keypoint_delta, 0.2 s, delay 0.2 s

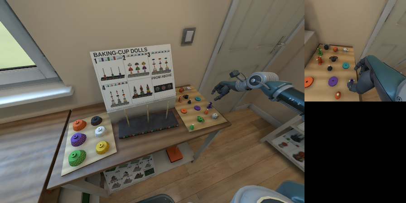R 383 403 481, -36 93 5, 15 0 99, 28, tips 15 17 125, 15 76 126, 6 43 75, -10 40 67, -21 39 60. Base. Head -14 43. Camera 1282, 0 68 73, 100 0 0

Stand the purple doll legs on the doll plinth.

R502502501500500507499499498t500503500i500499500m500500500r500501498l500500500 B500500500
